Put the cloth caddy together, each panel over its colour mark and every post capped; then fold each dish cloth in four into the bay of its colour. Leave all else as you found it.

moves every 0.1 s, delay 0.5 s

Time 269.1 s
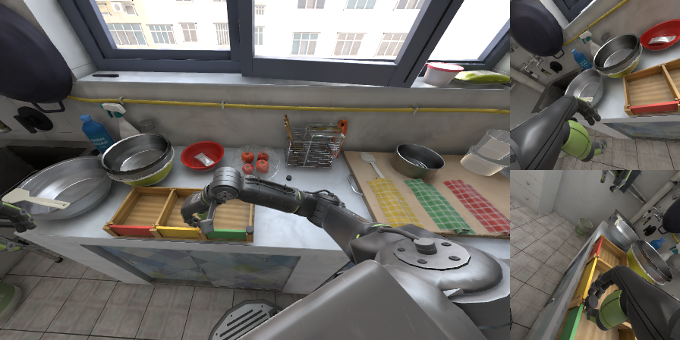C545 R455631312500600500401500513019t514528624i523561625m506562625r490543556l478542551e549610312 L368596286500600500545500411033t515478625i524429626m506429626r490460566l479461560e372553188 E475545

hold
Rt501514496
R501500500
R502501500
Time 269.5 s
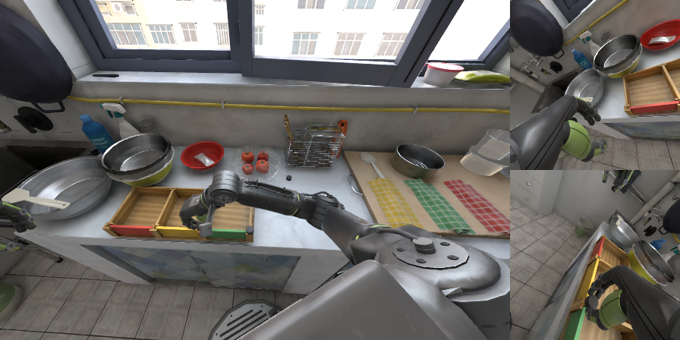C545 R454632311499600500401499513019t514528624i523561625m506562625r490543556l478542551e550611311 L368596286500600500545500411033t515478625i524429626m506429626r490460566l479461560e372553188 E475545

R502503499
R502504499
R502504500
R502503500
R501502499
R501502499
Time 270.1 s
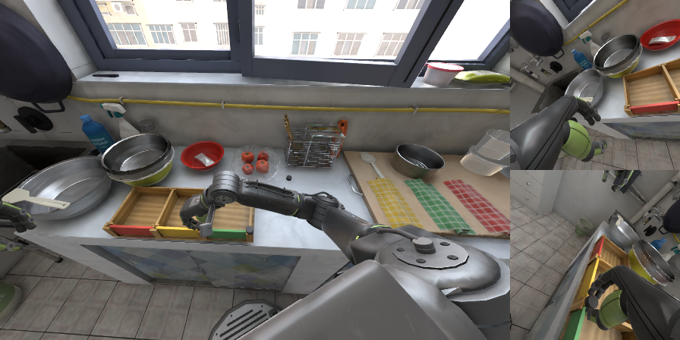C545 R454633311499600500401499513019t514528624i523561625m506562625r490543556l478542551e550612310 L368596286500600500545500411033t515478625i524429626m506429626r490460566l479461560e372553188 E475545

R501502499
R501501500
R501500500
R501500500
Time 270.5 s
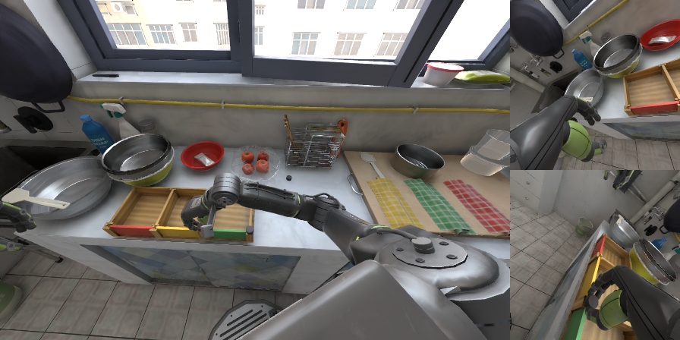C545 R454634311499600500401499513019t514528624i523561625m506562625r490543556l478542551e551612310 L368596286500600500545500411033t515478625i524429626m506429626r490460566l479461560e372553188 E475545

Rt502514496
hold
hold
R501500500t502522493i498490497m500488495l500500501
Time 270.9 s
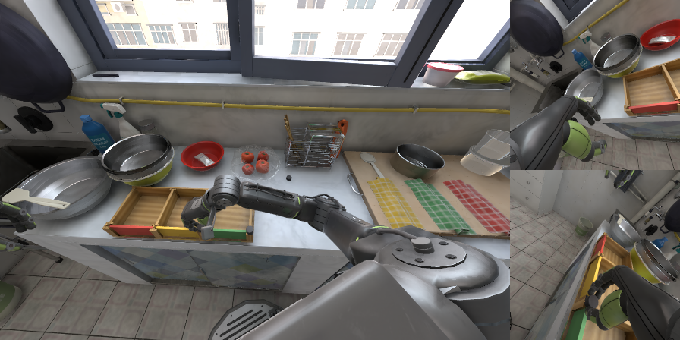C545 R454635311499600500401499513019t514528624i523561625m506562625r490543556l478542551e551612310 L368596286500600500545500411033t515478625i524429626m506429626r490460566l479461560e372553188 E475545

R501501500t504533487i498484494m500483492
Rt504533486
R502502499t504534486i497484494m499483492
hold
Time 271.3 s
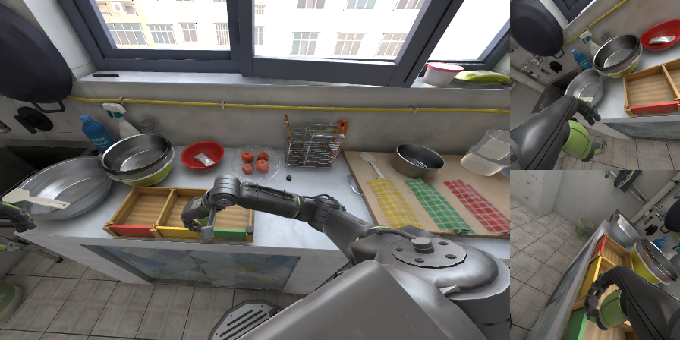C545 R454635311499600500401499513019t515528624i523561625m506562625r490543556l478542551e551612310 L368596286500600500545500411033t515478625i524429626m506429626r490460566l479461560e372553188 E475545

R501503499m499482492l501500500
R501504500
hold
R502505499
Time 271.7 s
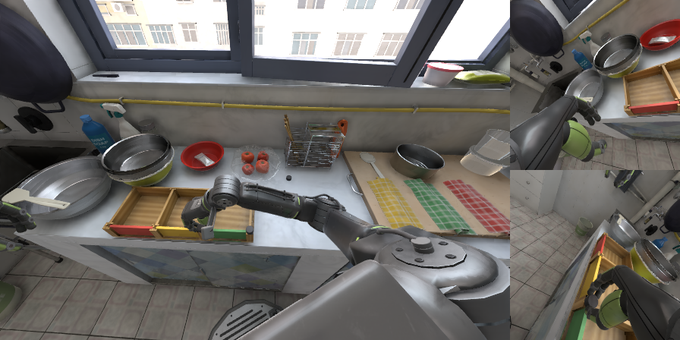C545 R454636311498600500401498513017t515529624i525560625m506562625r490543556l478542551e551613310 L368596286500600500545500411033t515478625i524429626m506429626r490460566l479461560e371553188 E475545

R501505499
R501505500
R502505500
hold
